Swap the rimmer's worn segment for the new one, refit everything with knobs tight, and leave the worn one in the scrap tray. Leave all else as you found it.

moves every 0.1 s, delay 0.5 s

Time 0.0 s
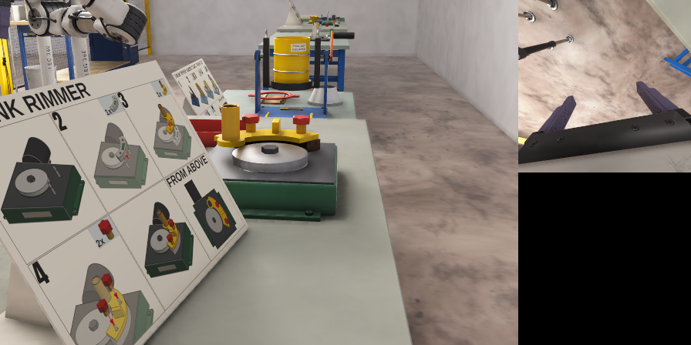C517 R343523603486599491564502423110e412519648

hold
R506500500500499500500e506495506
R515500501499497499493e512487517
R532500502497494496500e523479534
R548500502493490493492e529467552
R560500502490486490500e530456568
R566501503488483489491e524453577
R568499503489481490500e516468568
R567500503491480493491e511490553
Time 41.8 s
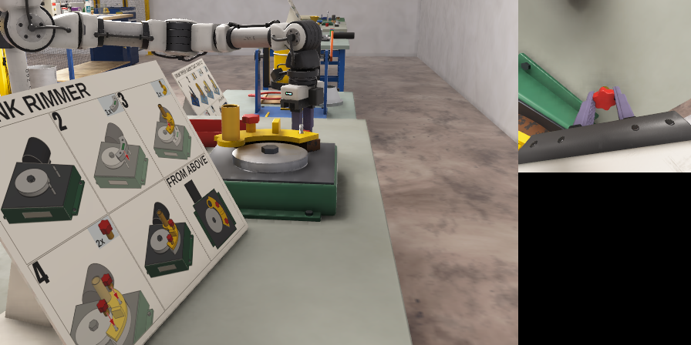C517 R525582568501600500563500577031e452528621

R500506500500501500500
R500510500500502500500
R500508500
hold
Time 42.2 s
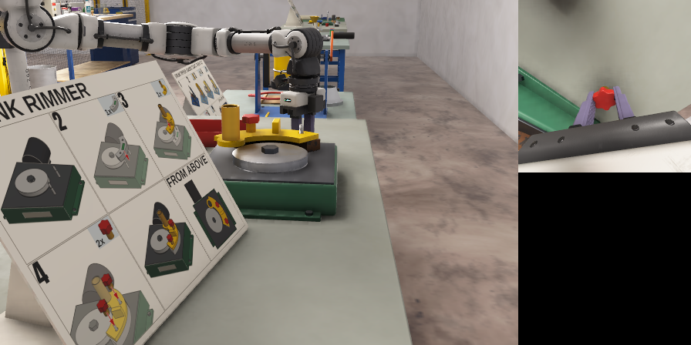C517 R525584568500600500566500575031e452529621

R500502500
hold
R500502500500500500516
hold
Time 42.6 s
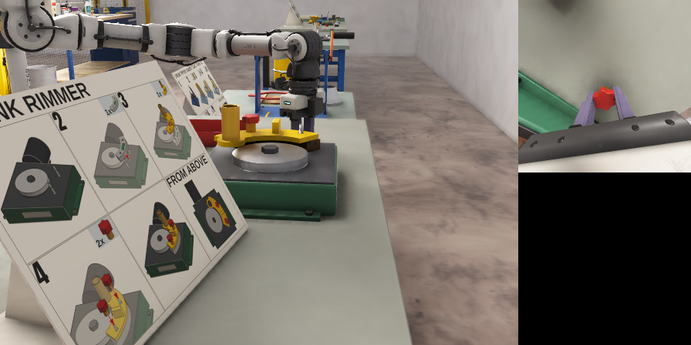C517 R525587568500600500567500574032e452530621

hold
hold
hold
hold
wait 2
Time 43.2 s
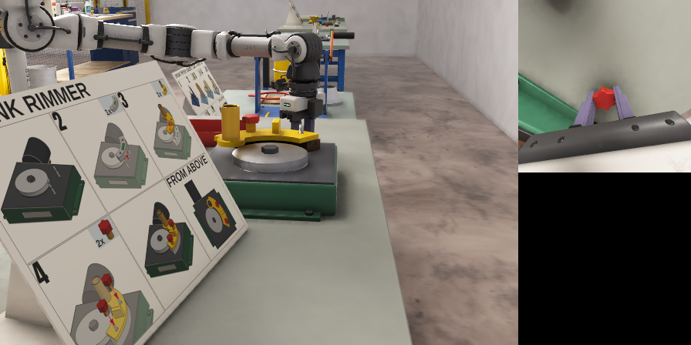C517 R525587568500600500567500574043e452530621

R500491500
R500481499500502500500e500487502
R499469498500511498500
R498463496500521495500
R495466492501531492500
R493472489502537488500e493485517
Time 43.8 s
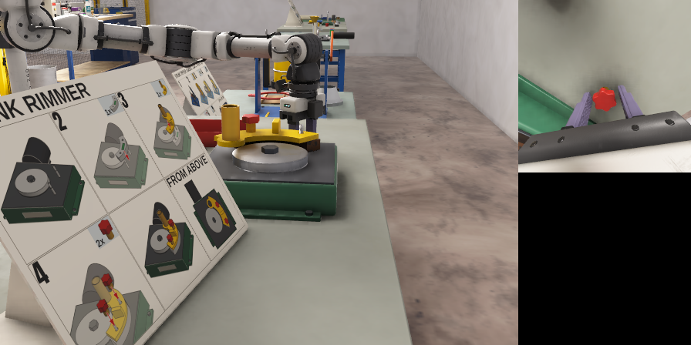C517 R525586568500600500567500574047e452530621

R492478486503539487500
R492480486505540486503
R491482485506541487500
R490485484508542489500e494489510
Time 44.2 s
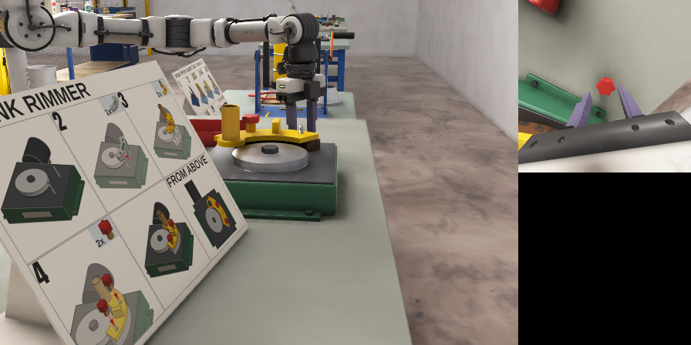C517 R524573567507600499584495554047e451523624

R488486484510544492500e497487505
R487486483512545493500e498487503
R486488483513546495500e499488501
R486488483513546497500e502486496
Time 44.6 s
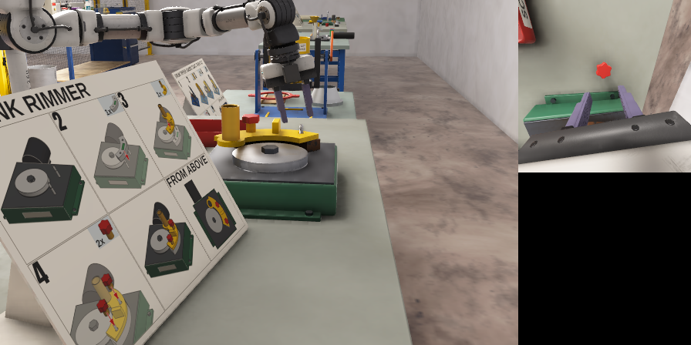C517 R521564561525597497597475499047e448519631

R485488483514545500500e504485492
R483489482513545503503e505487490
R483491482513544505500
R483492483512542508500
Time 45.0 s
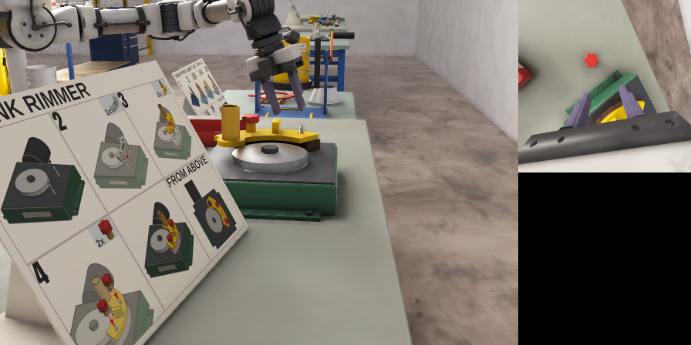C517 R516559554532595494574471439050e447514632

R482492483511541510500
R481492482509540511500e509492479
R480493481507539511500e509493478
R480495481506536510500e509495477
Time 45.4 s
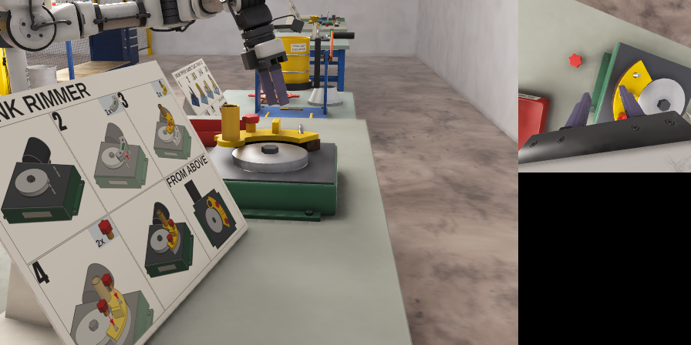C517 R509554547525597493522487403050e449509628

R483498483504529507500
R487502487502521504500
R493503493501511502500
hold
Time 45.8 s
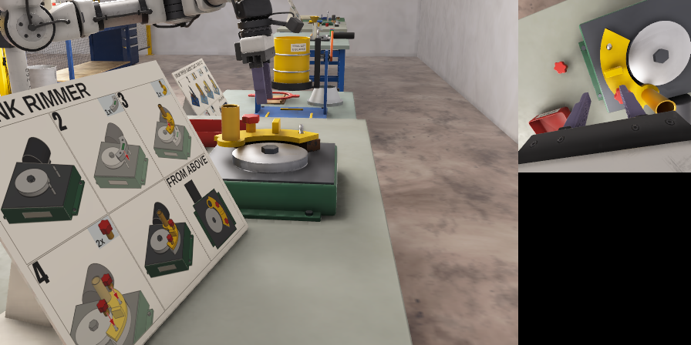C517 R501551540508600497467500406053e452506619

hold
hold
R500509501499500500493
R501518501
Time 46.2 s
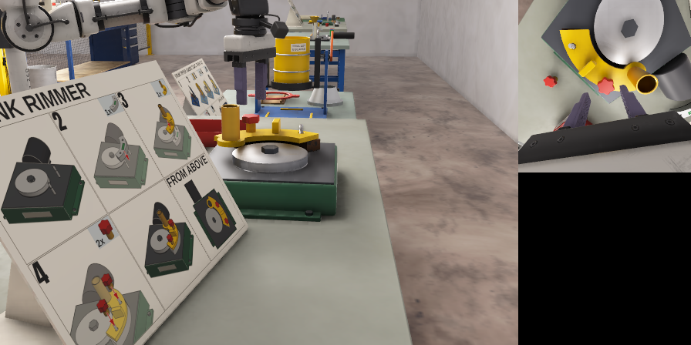C517 R496551534500600500439500421053e455506614

R501526501
R500527500e500510502
R499521500e500508502
R500512500e500505501
R500505500
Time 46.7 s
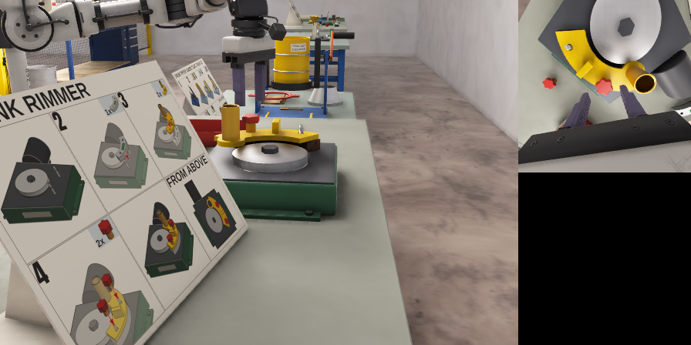C517 R496554535500600500439500421053e455508614

R500503500
hold
R500500500500499500460
R500500500500499500460
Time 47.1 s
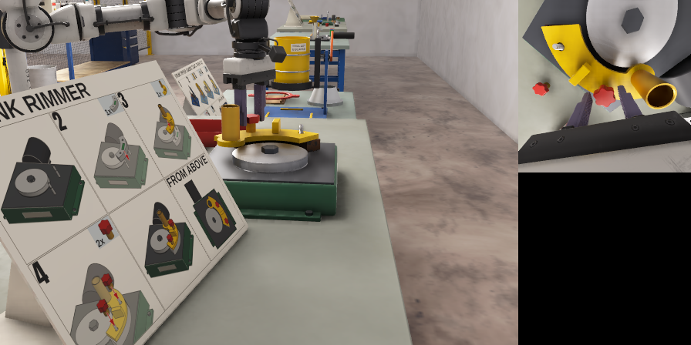C517 R496563535500600499439500421046e455512615

R500500500500500500460
hold
R500499500500500500461
hold
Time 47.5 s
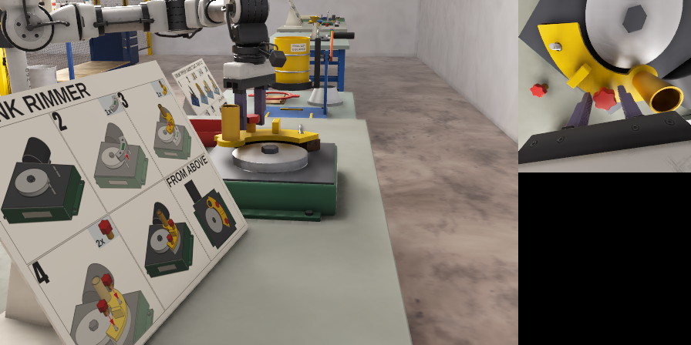C517 R496564535500600499439500421046e455512615

hold
hold
hold
hold
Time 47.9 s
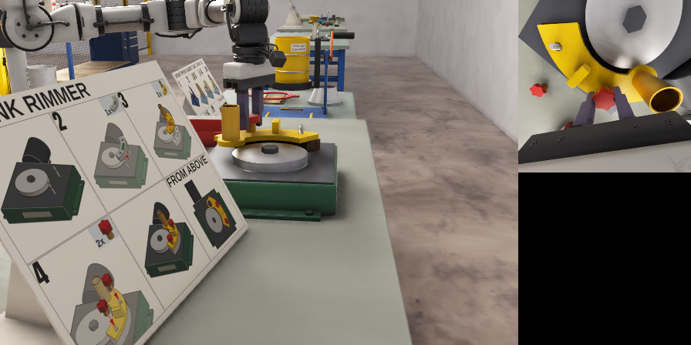C517 R496564535500600499439499421032e455512615

hold
R500499501500477500500
R500499501500455500500e500498500
R500499501500443500500
R500499501500441500500e500494499
R500499501500441500500
R500499501500441501500e500495499
R500499501500441501500
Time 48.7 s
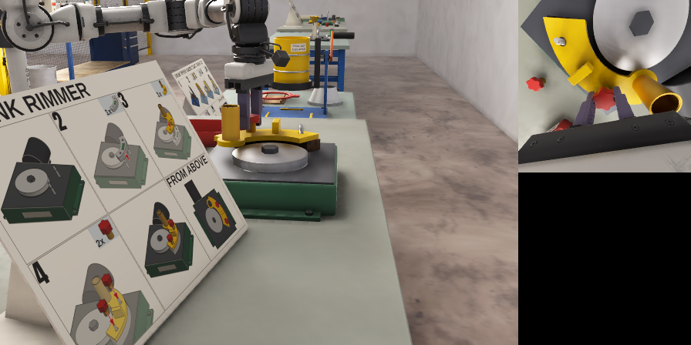C517 R496564535500600499474500403031e455512615

R500499501500441501500e500497500
R500499501499441501500
R500499501499441500500e499496502
R500499501499441500500
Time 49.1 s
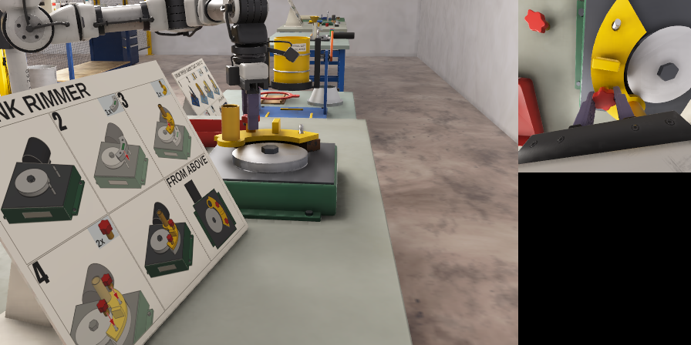C517 R496564534501600500544500410031e455511615

R500499501499441500500e499495501
R500499501499441500500
R500499502499441500500e499493501
R500499502499441500500
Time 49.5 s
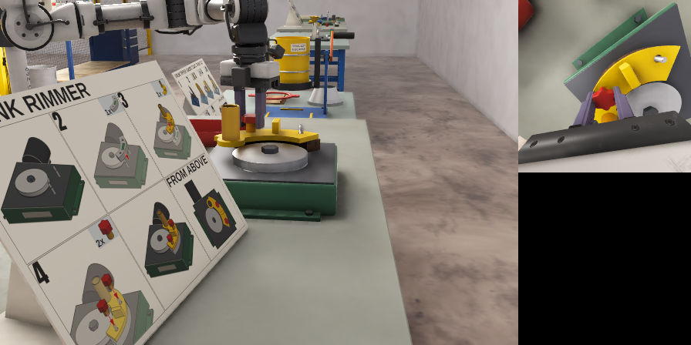C517 R496564534501600500596499471032e455510615

R500499502499440500500e499496502
R500499501499440500500e498494503
R499499501499441500500
R499499501499441499500
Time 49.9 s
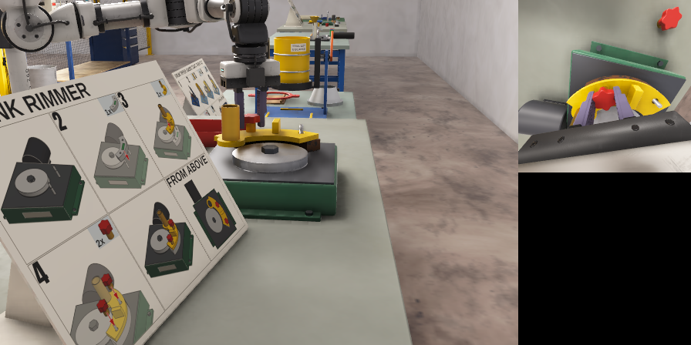C517 R496564534500600501581499558031e455508614

R499499501499441499500e498494503
R500499501499441499500
R500499501499441500500e498492502
R500499501499441500500
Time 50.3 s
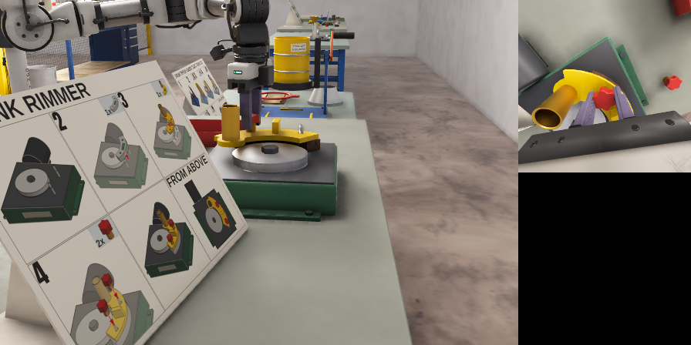C517 R496564534500600501522499598031e454506614

R500499501499441499500e498492502
R500499501499441499500
R500499501499445499514e498493502
R500499501499464499500
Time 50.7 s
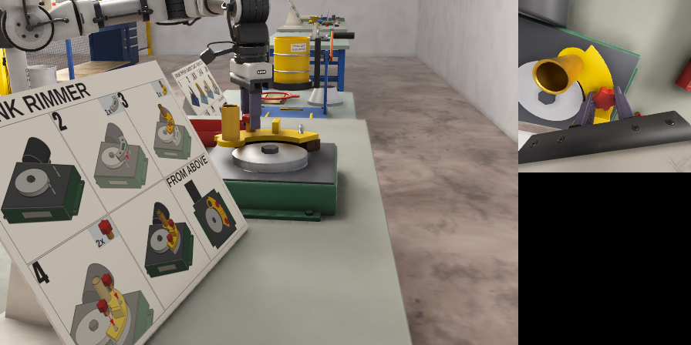C517 R496564535500600500444499583031e454504614

R500499501499485499500
hold
R500500500
hold
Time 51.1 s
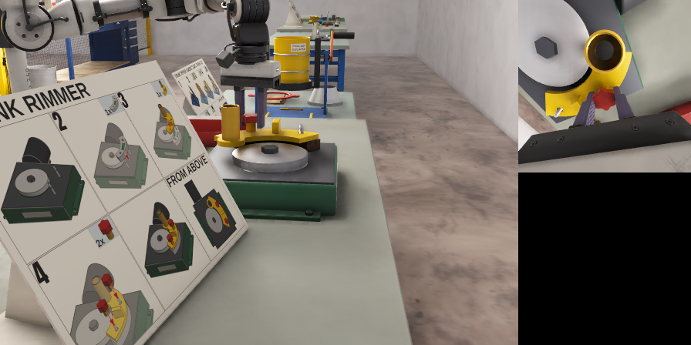C517 R496564535500600500401500517031e454501614

R500501499500504500500
R500500500500524500500e501500498
R500500500501547500500
R500500500501559500500
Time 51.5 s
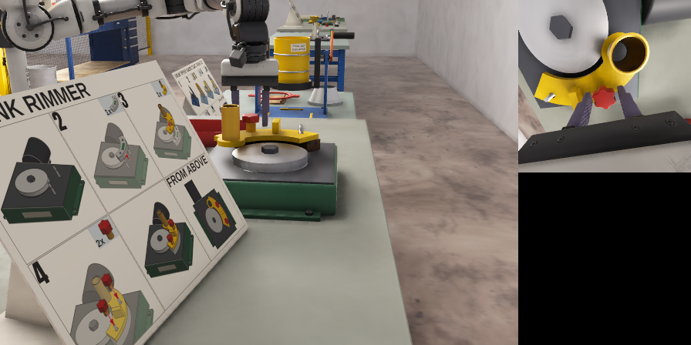C517 R496563535500600500400500503045e453501615

R499500499500562500500e501508501
R500500500500562500500
R500500500500562500500e500506502
R500500500500562500500
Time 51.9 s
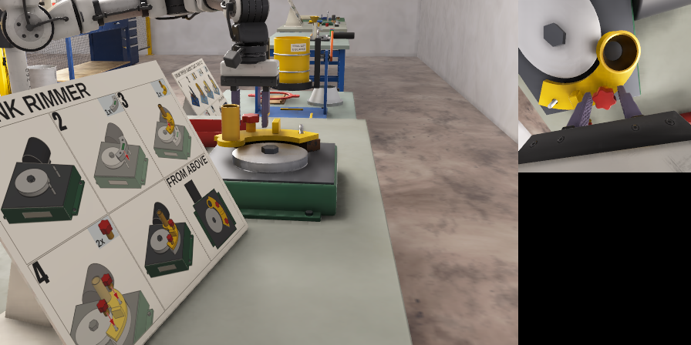C517 R496563535500600500406500535045e454501615

R500500500500562499500e500503501
R500500500500562499500
R500500500501562499500e501504499
R500500500501562500500
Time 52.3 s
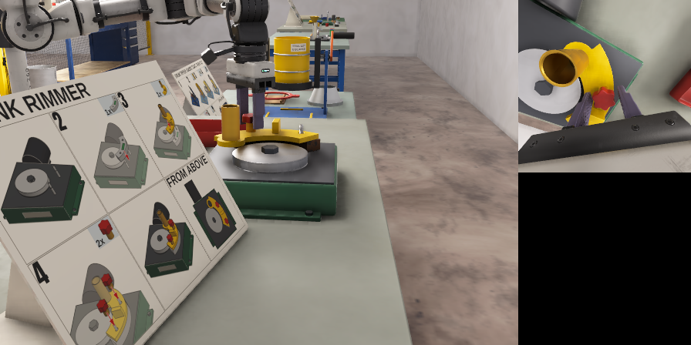C517 R496563535500600500466500594045e454505615

R500500500501562500500e501505499
R500500500500562500500e500502500
R500500500500562500500
R500500500500562500500e500505501
